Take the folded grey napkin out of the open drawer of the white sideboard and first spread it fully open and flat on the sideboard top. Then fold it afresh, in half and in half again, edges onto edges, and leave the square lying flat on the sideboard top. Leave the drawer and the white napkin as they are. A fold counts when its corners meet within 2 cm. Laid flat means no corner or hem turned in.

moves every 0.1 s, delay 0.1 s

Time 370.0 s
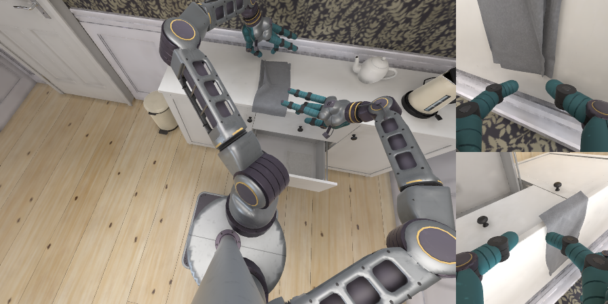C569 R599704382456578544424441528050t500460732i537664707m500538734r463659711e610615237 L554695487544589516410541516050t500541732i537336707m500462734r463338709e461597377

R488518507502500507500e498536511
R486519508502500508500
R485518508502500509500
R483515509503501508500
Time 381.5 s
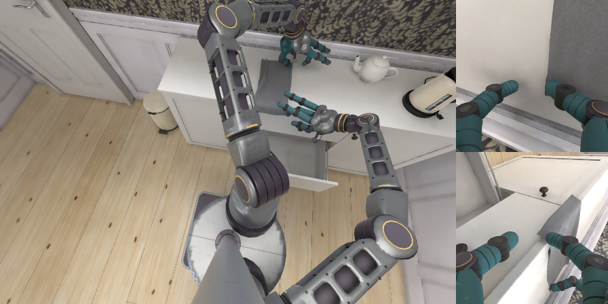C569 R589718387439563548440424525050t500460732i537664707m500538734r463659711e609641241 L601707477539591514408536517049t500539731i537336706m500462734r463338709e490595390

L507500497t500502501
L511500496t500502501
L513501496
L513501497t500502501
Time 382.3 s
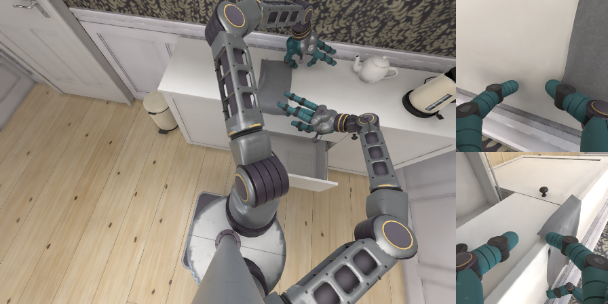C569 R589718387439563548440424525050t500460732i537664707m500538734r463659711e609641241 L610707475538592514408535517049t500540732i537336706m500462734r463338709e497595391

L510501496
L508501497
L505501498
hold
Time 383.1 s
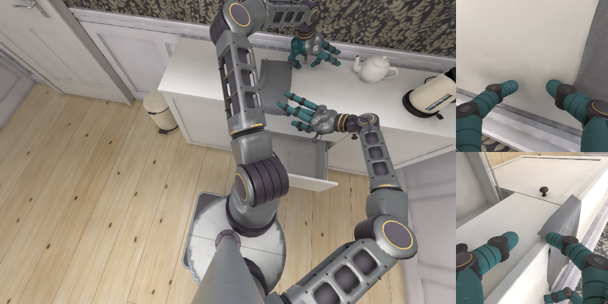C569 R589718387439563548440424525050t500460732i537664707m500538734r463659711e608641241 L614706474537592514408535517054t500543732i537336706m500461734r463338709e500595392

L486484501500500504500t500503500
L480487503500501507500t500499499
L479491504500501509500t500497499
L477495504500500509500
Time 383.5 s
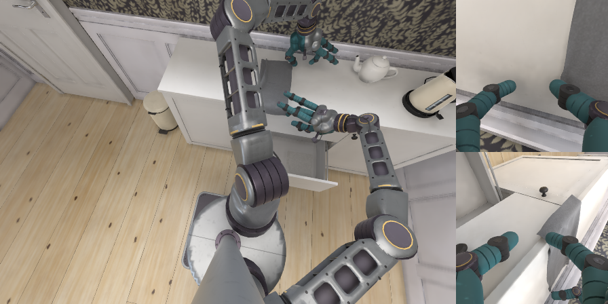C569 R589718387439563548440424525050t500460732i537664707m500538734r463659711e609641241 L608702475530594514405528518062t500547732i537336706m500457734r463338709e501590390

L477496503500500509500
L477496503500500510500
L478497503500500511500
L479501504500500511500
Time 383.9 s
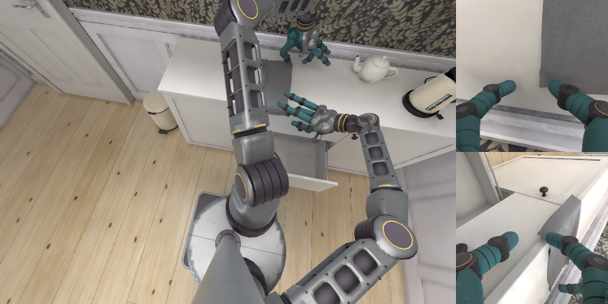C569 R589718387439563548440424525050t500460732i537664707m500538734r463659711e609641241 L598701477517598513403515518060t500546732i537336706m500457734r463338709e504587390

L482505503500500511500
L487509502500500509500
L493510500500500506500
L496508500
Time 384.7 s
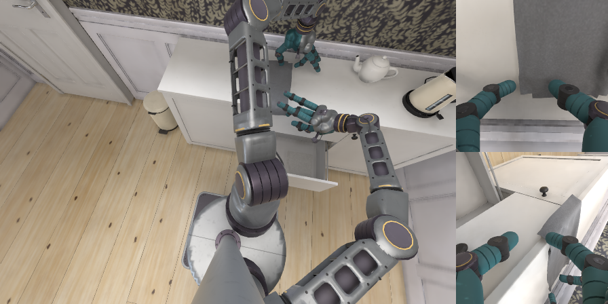C569 R589718387439563548440424525050t500460732i537664707m500538734r463659711e608641241 L591707478503599513402501518060t500546732i537336706m500457734r463338709e511588391

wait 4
L498498500
hold
hold
hold
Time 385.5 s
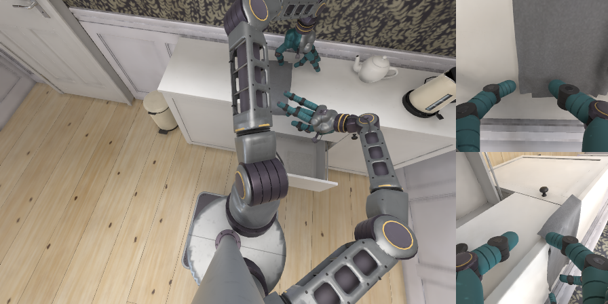C569 R589718387439563548440424525050t500460732i537664707m500538734r463659711e608641241 L590707479503599513402501518060t500546732i537336706m500457734r463338709e511588391

L501500500
L502502500
L501503500
L499503499
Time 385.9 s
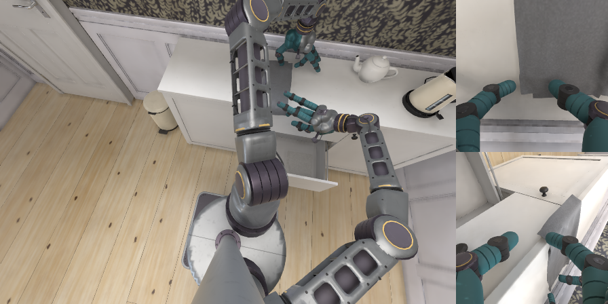C569 R589718387439563548440424525050t500460732i537664707m500538734r463659711e608641241 L591708479503599513402500518060t500546732i537336706m500457734r463338709e512589392

hold
hold
hold
hold
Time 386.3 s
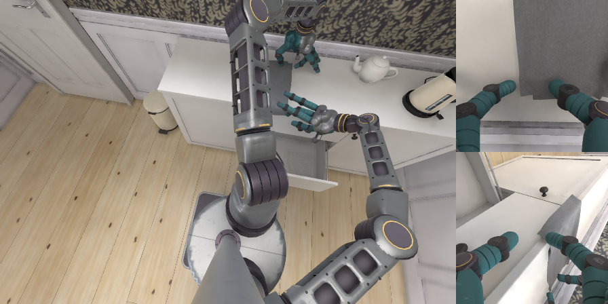C569 R589718387439563548440424525050t500460732i537664707m500538734r463659711e608641241 L591709479503599513402500518060t500546732i537336706m500457734r463338709e512590392

hold
L498498500t500495500m500505500r500498498
L496498500t500489500m500511500
L495498500t500488500m500512500
L495498500t500488500m500512500r500497497
L495498500t500498499m500503499
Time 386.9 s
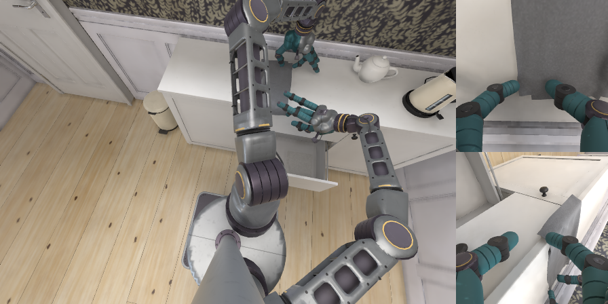C569 R589718387439563548440424525050t500460732i537664707m500538734r463659711e608641241 L590710479503599513402500518043t500538732i537336706m500466734r463339710e511590392

L495498499t500492498i500506505m500513496r500500499
L496497499t500496500i500499500m500503500r500496496
L496497500t500495499i500501502m500506499r500496497
L496498500t500489497i500508506m500515495r500499499
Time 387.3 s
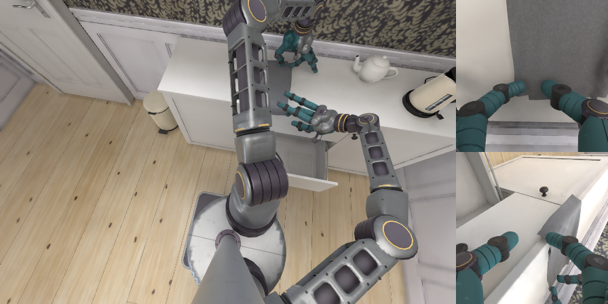C569 R589718387439563548440424525050t500460732i537664707m500538734r463659711e608641241 L589710479503599513402500518024t500530731i537339709m500477732r463343713e510589391

L495498500t500502501i500499499m500498501r500494495
L495498500t500497499i500500499m500504499r500499499
L496497500t500504502i500493494m500490504r500495496
Li500494494
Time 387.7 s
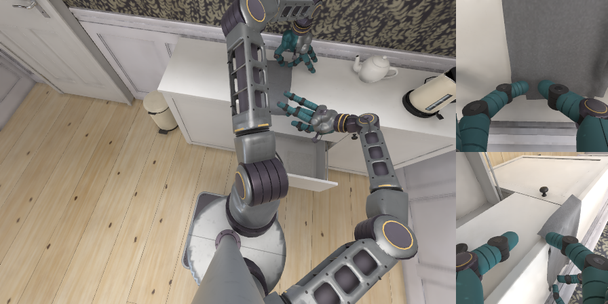C569 R589718387439563548440424525050t500460732i537664707m500538734r463659711e608641241 L587710480503599513402501518018t500526730i537343713m500480732r463338709e509589391

Li500496496
Li500494494
Li500493494r500498498
Li500493494
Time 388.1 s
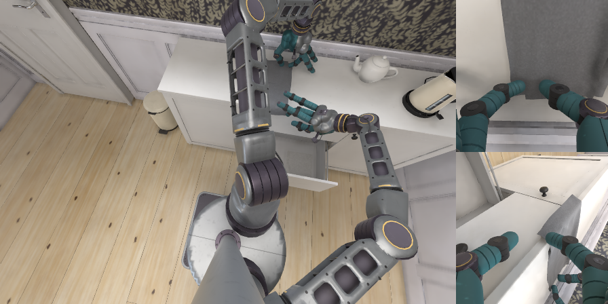C569 R589718387439563548440424525050t500460732i537664707m500538734r463659711e608641241 L587709480503599513402501518024t500528731i537345715m500475734r463338709e509589391

L503495497r500497497
L509491496i500494494
L516490495497501498500
L520492496494501495500i500494494
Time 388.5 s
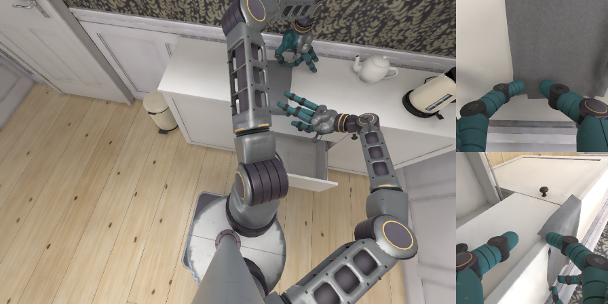C569 R589718387439563548440424525050t500460732i537664707m500538734r463659711e609641241 L589708479503599513402501518025t500528731i537342712m500475734r463339709e510589391

L520498496495500496500i500496496r500496496
L518501496i500496496
R499498499 L515503495i500496496
L507503497i500496496
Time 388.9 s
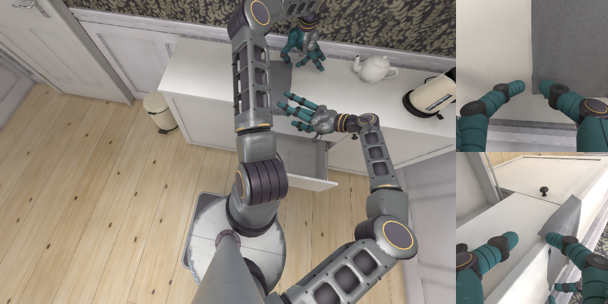C569 R589718387439563548440424525050t500460732i537664707m500538734r463659711e609641240 L598707477508599506402506519025t500528731i537343713m500475734r463339709e515594393

L501503498i500496496
R498498499 L498502499i500496497
L498502500
L499502500
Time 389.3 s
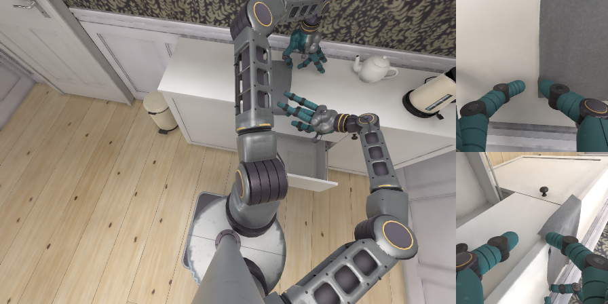C569 R589718387439563548440424525050t500460732i537664707m500538734r463659711e608641241 L600709477507599507402506518025t500528731i537346715m500475734r463339710e516595394

L499501499i500494494
L499501499t500501501i500494494
Li500494494
Li500493494
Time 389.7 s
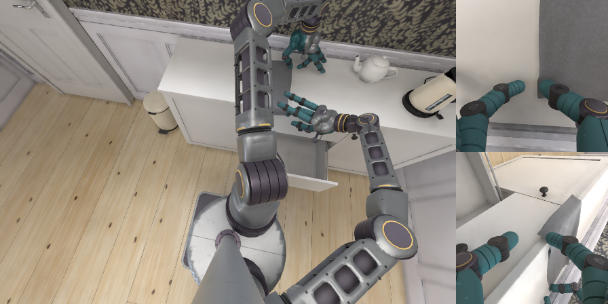C569 R589718387439563548440424525050t500460732i537664707m500538734r463659711e608641241 L600710477507599507402506518024t500528731i537343713m500475734r463339710e516595394

Lt500502501
hold
L499501499499500499500i500497497
L499501500497500501500
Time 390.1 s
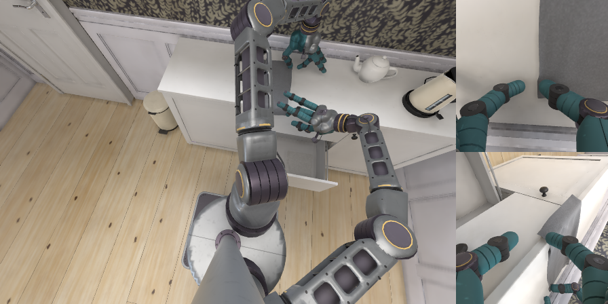C569 R589718387439563548440424525050t500460732i537664707m500538734r463659711e608641241 L600710477507600507402506518024t500527731i537337708m500475734r463339710e517595394

L499502500494500502500
L501502499t500503502i500496496
R499498499 L503502498
L504501497
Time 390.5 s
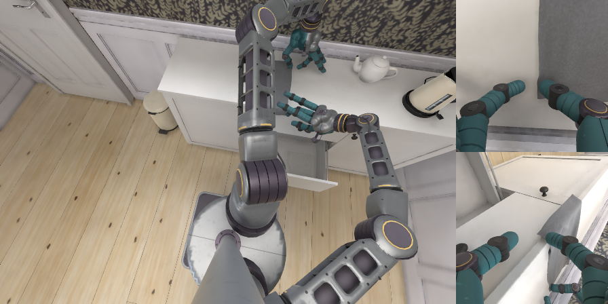C569 R589718387439563548440424525050t500460732i537664707m500538734r463659711e608641241 L600710477505600501402505518024t500527731i537340710m500475734r463339710e521599395

L505502497
L506503497
L507503497
L507503497
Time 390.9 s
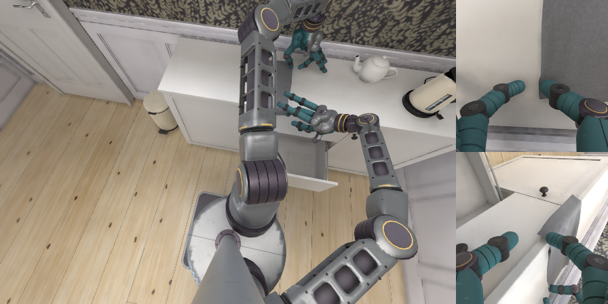C569 R589718387439563548440424525050t500460732i537664707m500538734r463659711e609641241 L602710477504600502402504518026t500530733i537339710m500475734r463339710e523600396

L506503497
L505503497
L503503497t500501500
Lt500500499
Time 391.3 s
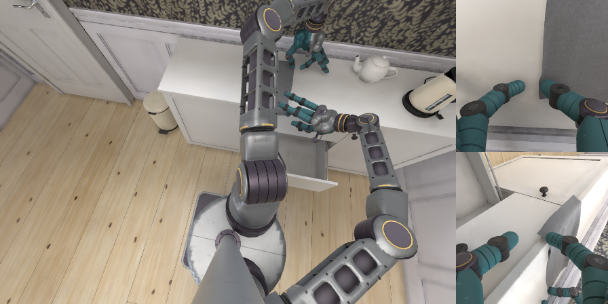C569 R589718387439563548440424525050t500460732i537664707m500538734r463659711e608641241 L605710477504600502402503518027t500530733i537339710m500475734r463339710e525600396

L501503498
L500502498t500499500
hold
hold
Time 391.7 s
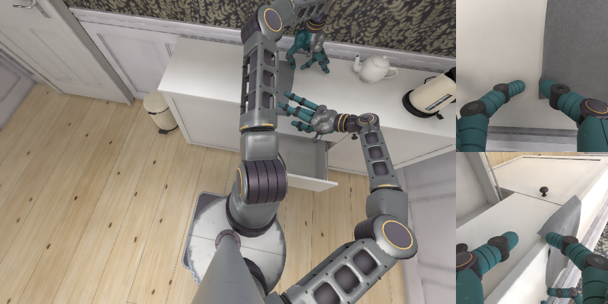C569 R589718387439563548440424525050t500460732i537664707m500538734r463659711e608641241 L605710477504600502402504518026t500529731i537339710m500475734r463339710e525600396

hold
L503502497
L506502496t500500501
L509502495
L509502495
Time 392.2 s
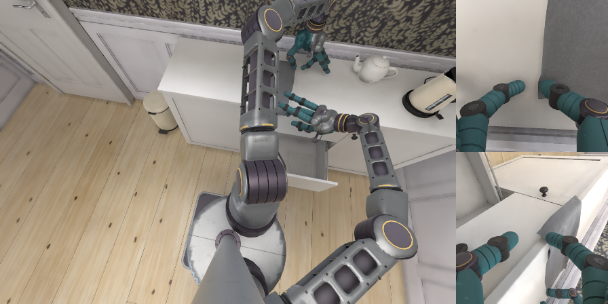C569 R589718387439563548440424525050t500460732i537664707m500538734r463659711e608641241 L607710476504600502402504518025t500529732i537339710m500475734r463339710e526600396

L509502494
L509502494
L510502494
L510502494
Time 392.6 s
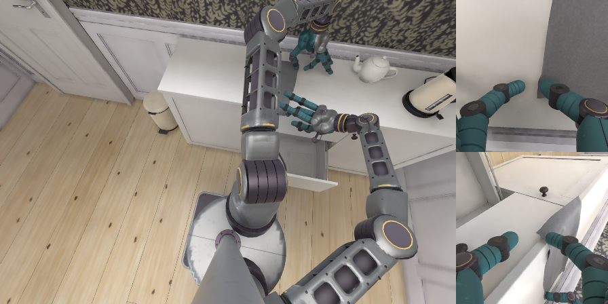C569 R589718387439563548440424525050t500460732i537664707m500538734r463659711e608641241 L610710475504600502402504518025t500529732i537339710m500475734r463339710e528600396

L509502494
L509502494
L507502495
L506503496
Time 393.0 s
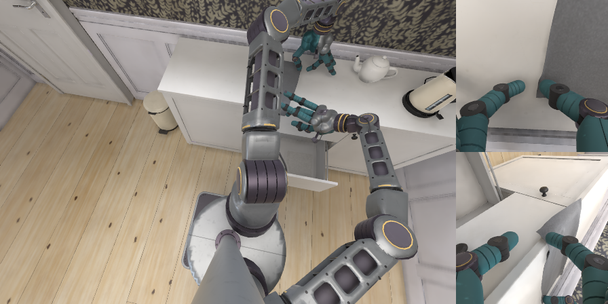C569 R589718387439563548440424525050t500460732i537664707m500538734r463659711e608641241 L615710473504600502402504518025t500529732i537339710m500475734r463339710e531601396

L504503496
hold
L501502497
hold
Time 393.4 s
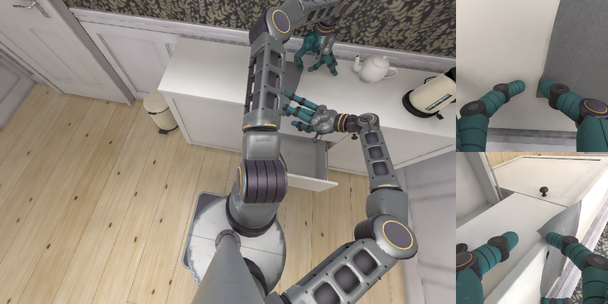C569 R589718387439563548440424525050t500460732i537664707m500538734r463659711e608641241 L616710472504600502402503518025t500529732i537339710m500475734r463339710e532601396

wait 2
L500498497t500506500m500494500
L500494498t500510500m500491500
L494490499t500510500
L486488501500501500500t500505500
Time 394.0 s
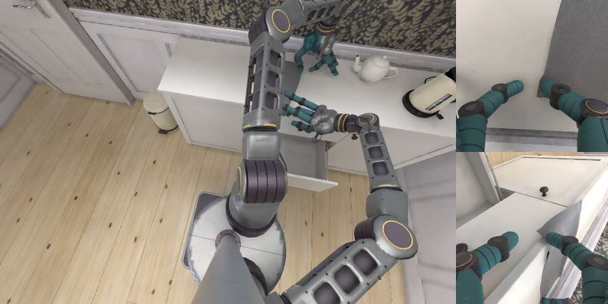C569 R589718387439563548440424525050t500460732i537664707m500538734r463659711e608641241 L617710472505600502402504518034t500533732i537339710m500470734r463339710e531600395

L477489505500505501500t500501500i500495495
L473493509501509502500t500499500
L473497509502511503500
L478499507502510503500
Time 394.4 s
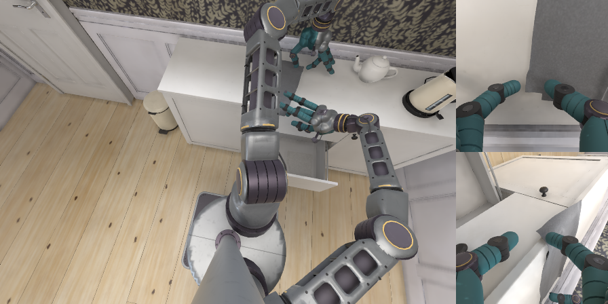C569 R589718387439563548440424525050t500460732i537664707m500538734r463659711e608641241 L609706474503600502403502525043t500538732i537339710m500466734r463339710e526598395

L486501504502506502500
L491502502501502501500i500494495
hold
Li500496497
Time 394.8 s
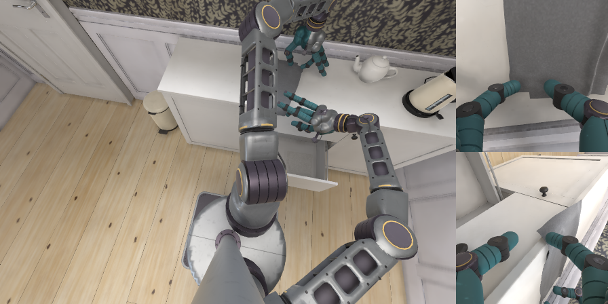C569 R589718387439563548440423524050t500460732i537664707m500538734r463659711e608641241 L602707477501600504406499535043t500537732i537339709m500466734r463339710e523597395

hold
Li500502501
L499499499i500497497
L501503499
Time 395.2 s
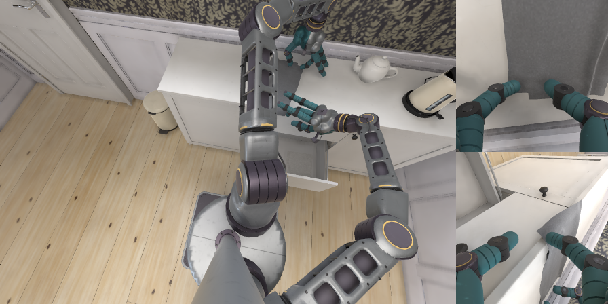C569 R589718387439563548440424525050t500460732i537664707m500538734r463659711e608641241 L602707477501600504406499535043t500537732i537340710m500466734r463339710e523597395

L502507498500500499500
L502509498
L499508499500500499500
L500507499
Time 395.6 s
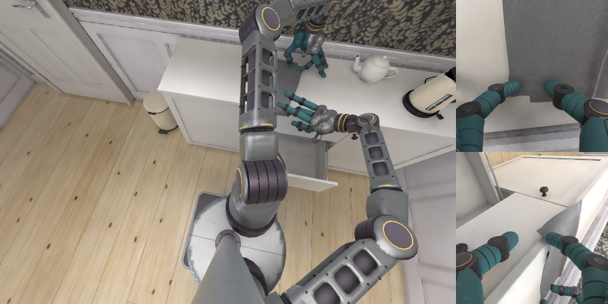C569 R589718387439563548440424525050t500460732i537664707m500538734r463659711e608641241 L602710477501600504406499535042t500537732i537338709m500466734r463339710e523599395

L499506499
L500504499m500500501
L499503499i500498498r500497497
Lt500497499i500500499m500504499r500499499
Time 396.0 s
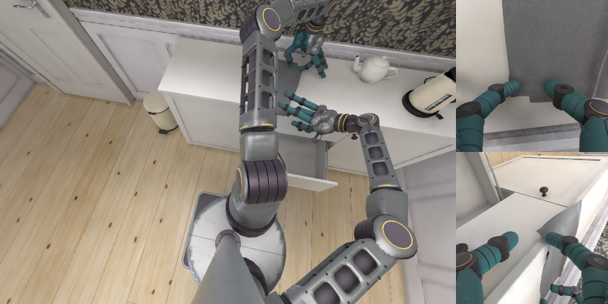C569 R589718388439563548440424525050t500460732i537664707m500538734r463659711e608641241 L603711477500600505406499535042t500537732i537338709m500467734r463339710e524600396

Lt500495499i500505505m500506499r500505504
Lt500496499i500507506m500504499r500507506
L500502498t500498500i500505504r500506505
L500502498r500501501
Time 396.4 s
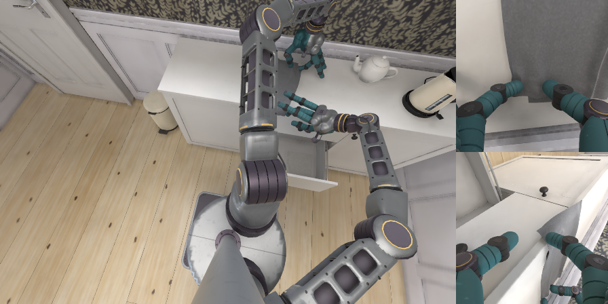C569 R589718387439563548440424525050t500460732i537664707m500538734r463659711e608641241 L603711477500600505406499535034t500534731i537344714m500471733r463347716e524600396

Lt500500501i500500499m500498501r500498498
L500502498500500499500i500497498m500497501r500496497
L500502498500500501500t500501501i500498498r500494495
L500502498500500502500r500493494
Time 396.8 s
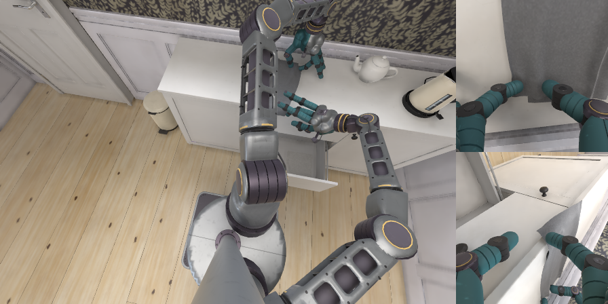C569 R589718387439563548440424525050t500460732i537664707m500538734r463659711e608641241 L603711477500600505406498535034t500534731i537347716m500471733r463349718e524599396

Li500499499r500493494
Li500497497
Li500496497r500493494
L498501499i500496497m500496502
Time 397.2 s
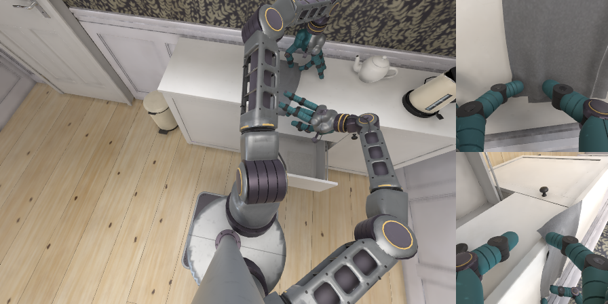C569 R589718387439563548440424525050t500460732i537664707m500538734r463659711e608641241 L603711477498600505406497535034t500534731i537345714m500472733r463345715e526599396

Lr500494495
Li500498499
hold
Li500499499r500498498
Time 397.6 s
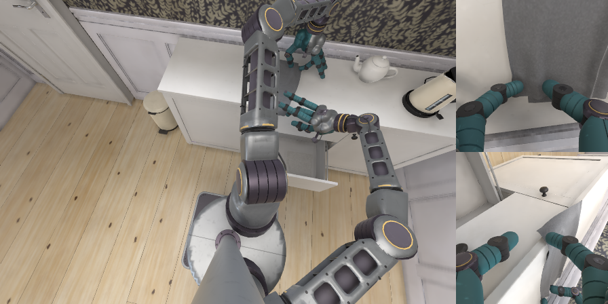C569 R589718387439563548440424525050t500460732i537664707m500538734r463659711e608641241 L603711477498600505406497535034t500534731i537340710m500472733r463340711e526599396

Lt500497500i500498498m500501500
Lt500491498i500500499m500511497r500503502
Lt500483495i500504503m500522493r500506504
Lt500481493i500508506m500526490r500508506
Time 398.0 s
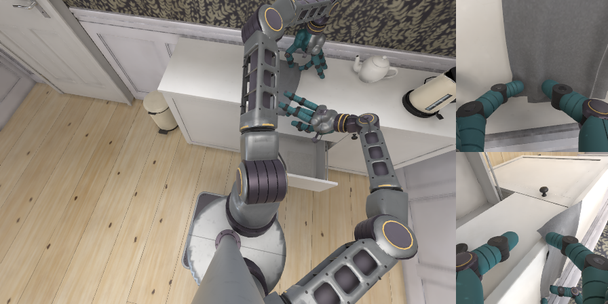C569 R589718387439563548440424525050t500460732i537664707m500538734r463659711e608641241 L603711477498600505406497535029t500532731i537343713m500474732r463342712e526599396

L499501499t500483494i500506505m500520492r500507505
Lt500487497i500505503m500515495r500503502
L499499499i500502501r500501501
L499500499t500489497i500503502m500514495r500499499
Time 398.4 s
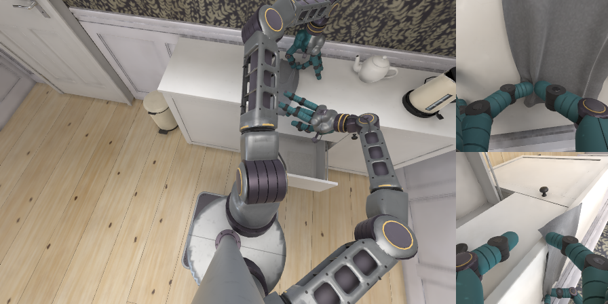C569 R589718387439563548440424525050t500460732i537664707m500538734r463659711e608641241 L603712477498600505406496535000t500518727i537355722m500490727r463358724e526600395

L499501499t500487496i500508505m500516494
L499502499i500507504m500517493
Lt500487495i500504502
L499502499500500499500t500486495i500503502m500518493r500495497
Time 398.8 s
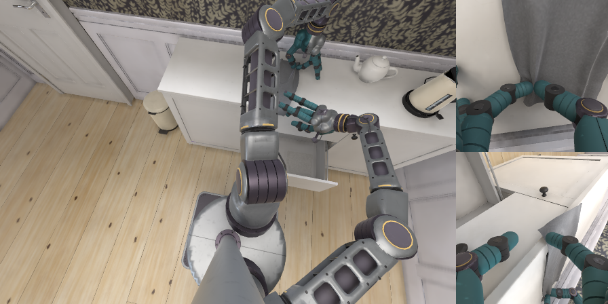C569 R589718387439563548440424525050t500460732i537664707m500538734r463659711e608641241 L603711477498600505406496535000t500518729i537362727m500490729r463363727e526600396

Li500505502
L499501499i500504502
Lt500485494m500519492
L498502499500500498500i500505502
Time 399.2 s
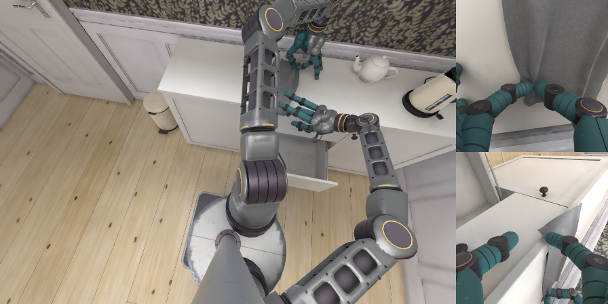C569 R589718387439563548440424525050t500460732i537664707m500538734r463659711e608641241 L603711477498600505406496535000t500518729i537367729m500490729r463359725e526600396

Li500504502
L498501499499500498500i500504502
Lt500484494i500504502
Li500503501
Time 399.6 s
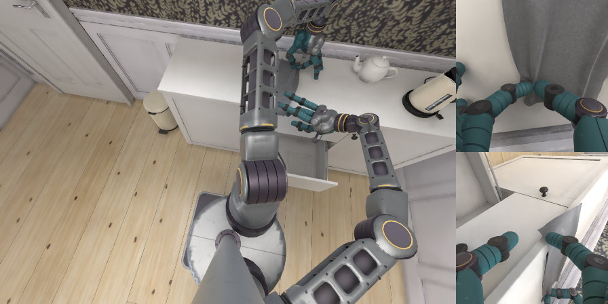C569 R589718387439563548440424525050t500460732i537664707m500538734r463659711e608641241 L603711477499600505406498535000t500518729i537371730m500490730r463358725e525599396

Lm500520491
Li500502500
Li500502501
L499499499500500500500
L499500499
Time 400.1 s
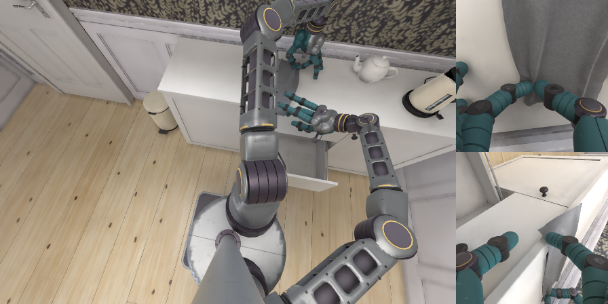C569 R589718387439563548440424525050t500460732i537664707m500538734r463659711e608641241 L603711477500600505406498535000t500517730i537375732m500490730r463358725e525600396

L499501499500500499500
L498500499t500484493
L498498499
L499495499
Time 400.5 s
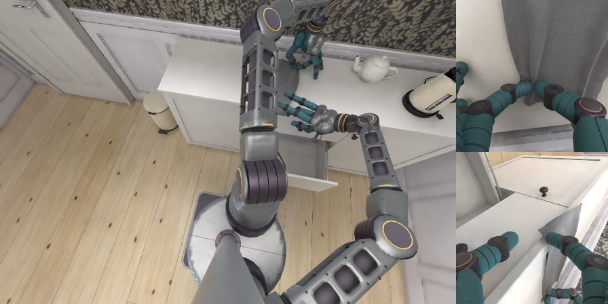C569 R589718387439563548440424525050t500460732i537664707m500538734r463659711e608641241 L603711477500600505406498535000t500517730i537375732m500490730r463358725e525599396

L499491499
L498487498
L497484497
L496482497
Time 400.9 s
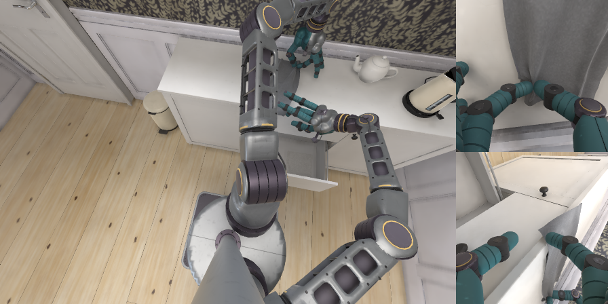C569 R589718387439563548440423525050t500460732i537664707m500538734r463659711e608641241 L603708476500600505406498535000t500517730i537375732m500490730r463358725e524598395

L495481498
L493481498
L493482497
L494485497
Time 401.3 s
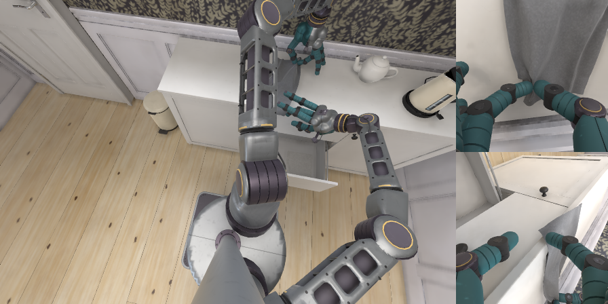C569 R589718387439563548440423525050t500460732i537664707m500538734r463659711e608641241 L601701476500600505406498535000t500517730i537375732m500490730r463358725e522593393

L496488498
hold
hold
hold
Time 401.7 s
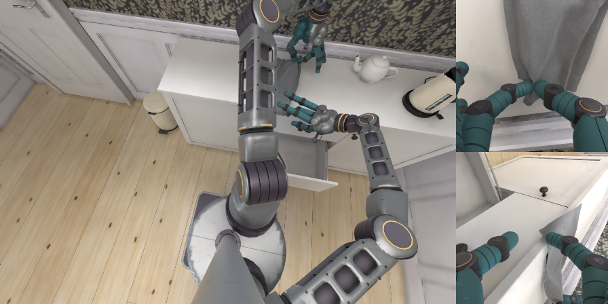C569 R589718387439563548440423525050t500460732i537664707m500538734r463659711e608641241 L600697475500600505406499535000t500517730i537375732m500490730r463358725e520591393

hold
hold
R500497494501502500500 L500503499500500499500
R501497487501505499500 L501511500
R503496479502508499500 L502519500499500498500
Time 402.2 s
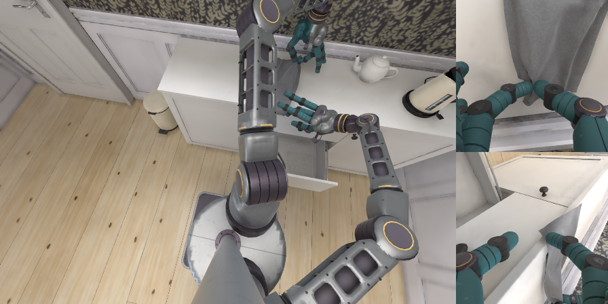C569 R589718386439563548441423525050t500460732i537664707m500538734r463659711e609641239 L600698475501600505406499535000t500517730i537375732m500490730r463358725e521592393

R503495474502509499500 L505522500499501497500
R507494472501508501500 L507519499500502497500
R512494472500506503500 L510512498500504498500
R516494473499505505500 L512505497500506499500
